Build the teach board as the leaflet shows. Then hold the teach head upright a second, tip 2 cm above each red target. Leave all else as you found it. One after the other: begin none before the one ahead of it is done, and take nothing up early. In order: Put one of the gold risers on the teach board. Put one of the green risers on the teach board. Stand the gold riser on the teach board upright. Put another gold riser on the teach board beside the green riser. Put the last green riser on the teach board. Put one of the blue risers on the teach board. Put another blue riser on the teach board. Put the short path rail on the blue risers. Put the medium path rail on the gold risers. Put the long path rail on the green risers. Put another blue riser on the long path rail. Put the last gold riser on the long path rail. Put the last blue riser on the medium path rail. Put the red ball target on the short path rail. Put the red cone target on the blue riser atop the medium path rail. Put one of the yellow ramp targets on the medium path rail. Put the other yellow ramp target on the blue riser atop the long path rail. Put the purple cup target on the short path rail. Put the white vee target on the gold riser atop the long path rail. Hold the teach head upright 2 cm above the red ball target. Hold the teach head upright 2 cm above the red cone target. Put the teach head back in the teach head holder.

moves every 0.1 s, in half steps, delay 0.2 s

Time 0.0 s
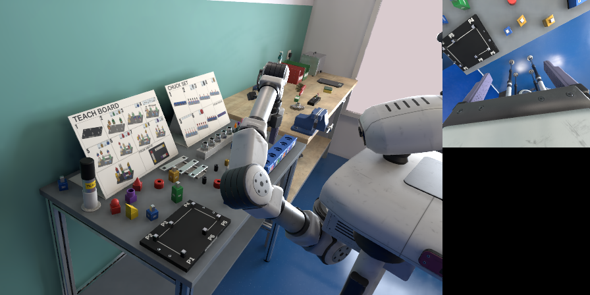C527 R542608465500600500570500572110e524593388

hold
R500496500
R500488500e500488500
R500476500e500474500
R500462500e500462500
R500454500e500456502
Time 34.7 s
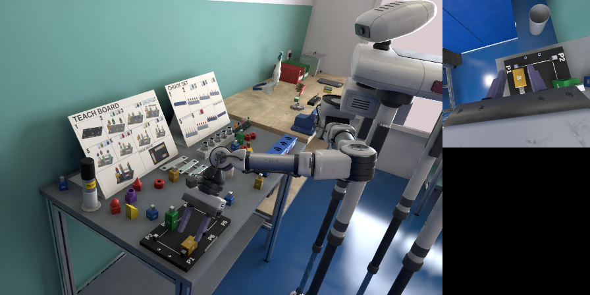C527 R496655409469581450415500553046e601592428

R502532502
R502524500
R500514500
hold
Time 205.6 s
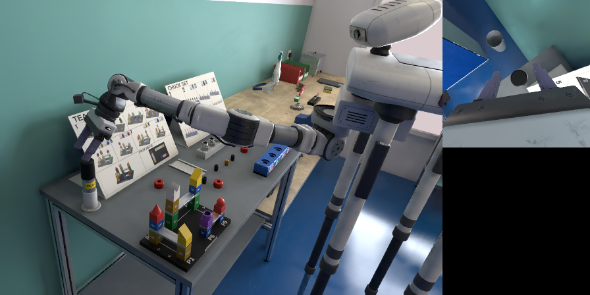C527 R408622447454582467441500581068e521582442

hold
hold
R504534501
R506566499
R504586499
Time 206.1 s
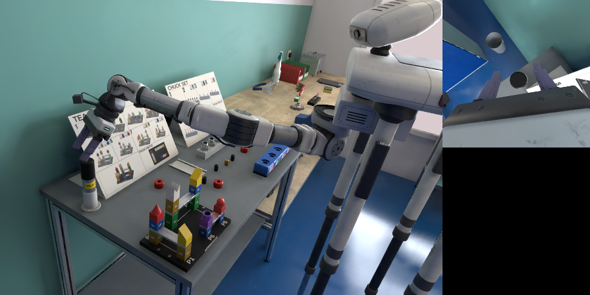C527 R407622447454582467442500581068e521582442

R502576498
R502558500
R500538500
R500518500
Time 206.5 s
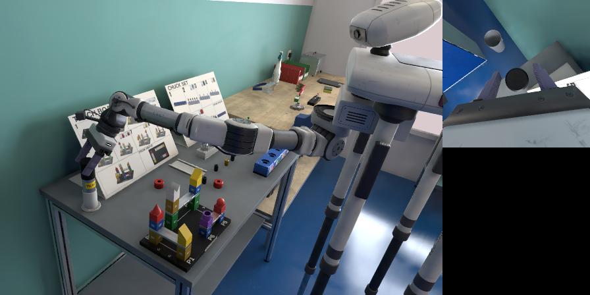C527 R408636447453582467442500581068e521588439

hold
hold
hold
R500500500500500500460
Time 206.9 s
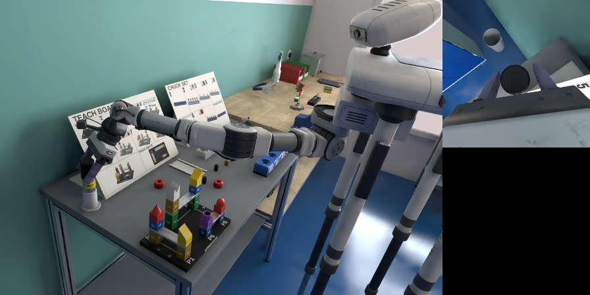C527 R408641447453582467442500581068e521590438

R500500500500500500460
R500500500500500500460
R500500500500500500460
R500500500500500500460
R500500500500500500490
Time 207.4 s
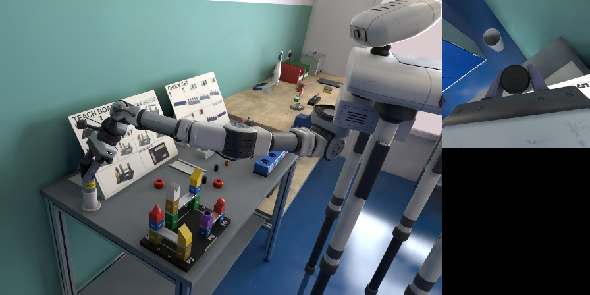C527 R408641447453582467442500581042e521590438

R500482500500500500490
R500448500500500500490
R500408500
R502380502
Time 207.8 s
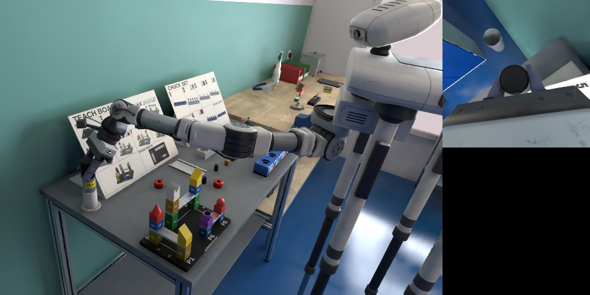C527 R408639447454582467442500581042e521590438

R516378501500498500500e511450506
R541390500500496500500
R575422493500492500500
R606458492500490500500
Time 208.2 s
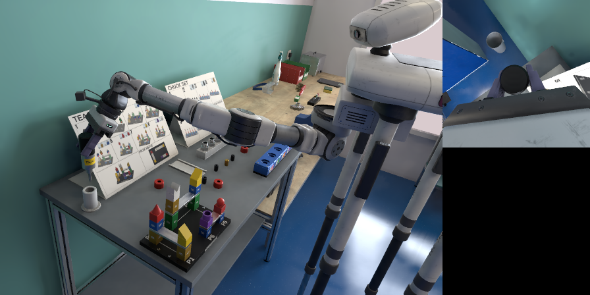C527 R410617448454582466441500581042e522580440

R627490490500488500500
R635502490498486498500e577486418
R635502490500486498500e572506423
R633500491500486498500e574504432
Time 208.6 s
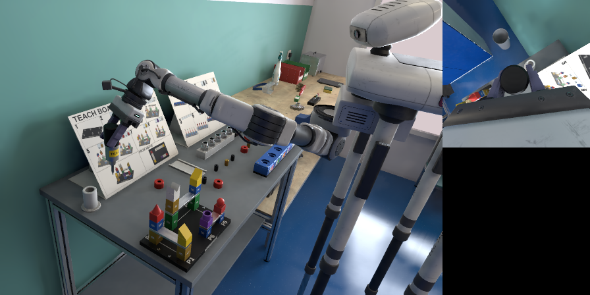C527 R432609446455581463436499577042e534572427

R633500489500486498500e578492441
R635500492500488498500
R635500492500488498500
R635500492500486498500
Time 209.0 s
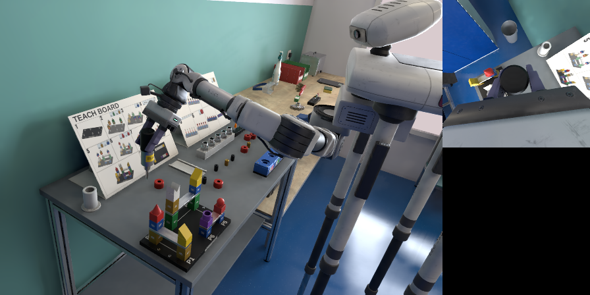C527 R455609445459582459430500571042e549571414

R635500492500486500500
R635500492500486500500e585496467
R635500492500486498500e591486474
R635500492500486498500e596484480
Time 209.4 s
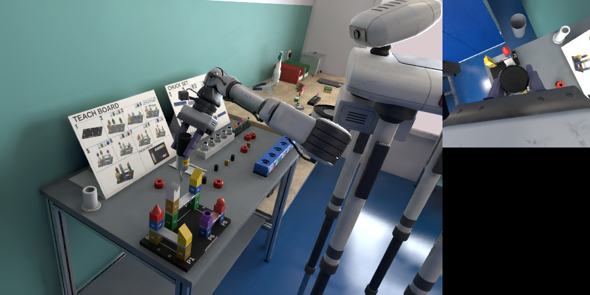C527 R485609444462581456423500564042e566568405

R618508492500488498500
R587522494500490498500
R552526495
R523516499
